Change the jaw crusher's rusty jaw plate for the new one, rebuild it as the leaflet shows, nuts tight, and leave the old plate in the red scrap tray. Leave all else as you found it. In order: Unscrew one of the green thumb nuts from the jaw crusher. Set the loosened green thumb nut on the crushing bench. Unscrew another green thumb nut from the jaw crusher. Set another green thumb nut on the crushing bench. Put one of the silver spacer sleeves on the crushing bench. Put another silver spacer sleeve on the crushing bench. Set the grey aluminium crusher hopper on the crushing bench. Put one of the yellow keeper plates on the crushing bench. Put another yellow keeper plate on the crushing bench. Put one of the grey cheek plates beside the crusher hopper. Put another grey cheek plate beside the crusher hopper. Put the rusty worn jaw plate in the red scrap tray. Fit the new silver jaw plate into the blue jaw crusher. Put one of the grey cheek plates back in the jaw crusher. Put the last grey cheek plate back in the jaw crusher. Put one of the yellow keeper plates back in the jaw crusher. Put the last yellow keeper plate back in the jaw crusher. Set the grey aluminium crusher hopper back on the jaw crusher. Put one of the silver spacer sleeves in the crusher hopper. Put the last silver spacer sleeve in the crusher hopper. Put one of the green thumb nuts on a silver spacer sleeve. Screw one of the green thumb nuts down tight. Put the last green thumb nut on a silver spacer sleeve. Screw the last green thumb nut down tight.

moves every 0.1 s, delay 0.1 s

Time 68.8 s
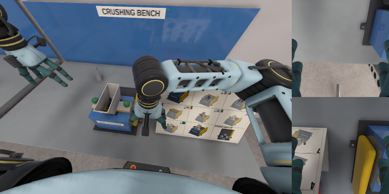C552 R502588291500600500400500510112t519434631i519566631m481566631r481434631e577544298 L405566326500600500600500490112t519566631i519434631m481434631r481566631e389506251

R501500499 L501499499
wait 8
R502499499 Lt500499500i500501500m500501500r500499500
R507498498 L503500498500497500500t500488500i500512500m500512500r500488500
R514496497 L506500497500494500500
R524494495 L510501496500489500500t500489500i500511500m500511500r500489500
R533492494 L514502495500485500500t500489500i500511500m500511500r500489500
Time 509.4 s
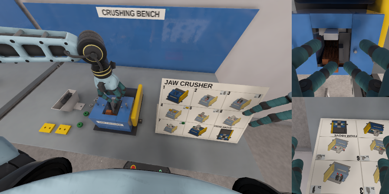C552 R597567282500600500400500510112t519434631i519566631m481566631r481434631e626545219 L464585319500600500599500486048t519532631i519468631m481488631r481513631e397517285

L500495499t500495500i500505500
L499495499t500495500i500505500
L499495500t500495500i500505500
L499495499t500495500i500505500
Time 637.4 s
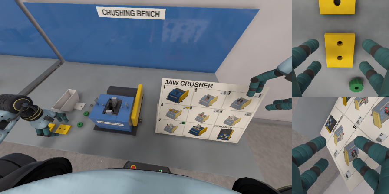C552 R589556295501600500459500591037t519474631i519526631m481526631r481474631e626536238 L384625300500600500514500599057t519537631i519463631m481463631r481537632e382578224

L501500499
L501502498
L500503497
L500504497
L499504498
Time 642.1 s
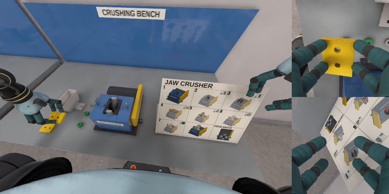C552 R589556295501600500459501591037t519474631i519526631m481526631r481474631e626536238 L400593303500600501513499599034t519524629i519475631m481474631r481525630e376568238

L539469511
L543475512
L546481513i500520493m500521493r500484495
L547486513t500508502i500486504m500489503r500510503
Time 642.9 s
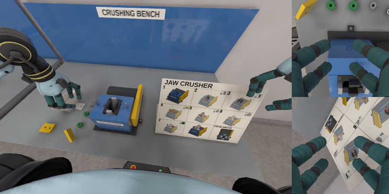C552 R589556294501600500459501591037t519474631i519526631m481526631r481474631e626536237 L420581309499600501514499599033t519525631i519476630m481476631r481524630e373553252

hold
hold
hold
hold
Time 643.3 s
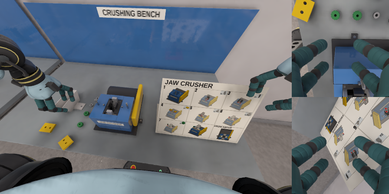C552 R589556295501600500459501591037t519474631i519526631m481526631r481474631e626536238 L416582308499600501514499599035t519525631i519475631m481475631r481525631e374555251

hold
hold
L497504498500502500500t500508500i500492500m500492500r500508500
L493509496500504500500t500511500i500489500m500489500r500511500
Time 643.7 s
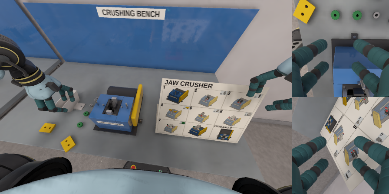C552 R589556295501600500459500591037t519474631i519526631m481526631r481474631e626536238 L416582308499600501514499599035t519525631i519475631m481475631r481525631e374555251

L488516494500506500500
L484522492500508500500e502519481
L482527491500511500500
L480530490500512500500
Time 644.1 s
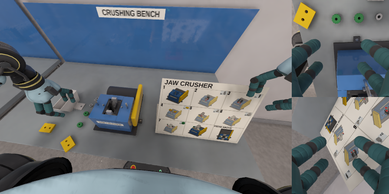C552 R589556294501600500459500591037t519474631i519526631m481526631r481474631e626536238 L412588306500600501521499598055t519536631i519465631m481465631r481535631e374562245

L481532489500513500500
L482533487500513501500
L485535485500514501500
L486535483500514501500
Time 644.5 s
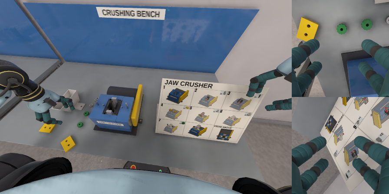C552 R589556295501600500459500591037t519474631i519526631m481526631r481474631e626536238 L406599303500600500536499593056t519536631i519464631m481464631r481536631e377570236

L488536482500514501500
L489536482500514500500
L491534481500514500500e512507469
L493532479500513500500
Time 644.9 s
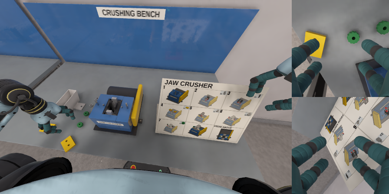C552 R589556295501600500459500591037t519474631i519526631m481526631r481474631e626536238 L402611297500600500550500586056t519536631i519464631m481464631r481536631e381575225

L495530476500513501500
L497528474500512501500e519509466
L498524473500510501500e523513467
L499519474500509500500
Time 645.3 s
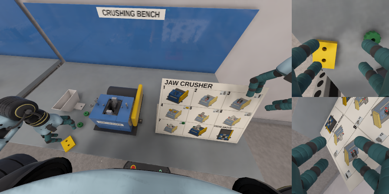C552 R589556295501600500459501591037t519474631i519526631m481526631r481474631e626536238 L400622290500600500563500578056t519536631i519464631m481464631r481536631e386578214

L500514478500507500500e520509475
L501510483500505500500
hold
hold
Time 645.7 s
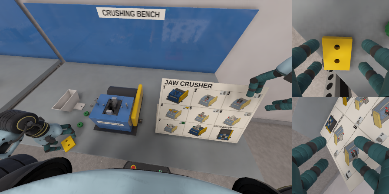C552 R589556295501600500459500591037t519474631i519526631m481526631r481474631e626536238 L400626283500600500569500573056t519536631i519464631m481464631r481536631e392580207

hold
L500500499
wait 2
L500501499
L500502498e503503498
L500503497
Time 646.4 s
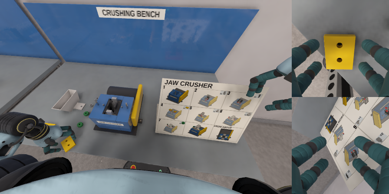C552 R589556295501600500459500591037t519474631i519526631m481526631r481474631e626536238 L400627282500600500569500572056t519536631i519464631m481464631r481536631e392580207

L500504497e508509497
L501506497
L501507498e510511498
L501507498
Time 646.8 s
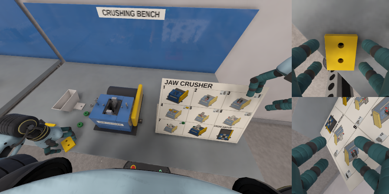C552 R589556295501600500459500591037t519474631i519526631m481526631r481474631e626536238 L400628281500600500569500572056t519536631i519464631m481464631r481536631e395582206

L501506499
L500505500
L500503500
L500502500
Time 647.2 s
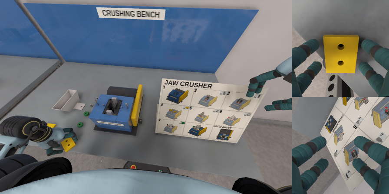C552 R589556295501600500459500591037t519474631i519526631m481526631r481474631e626536238 L400631281500600500569500573056t519536631i519464631m481464631r481536631e396584206

hold
L500500499
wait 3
L500501500
hold
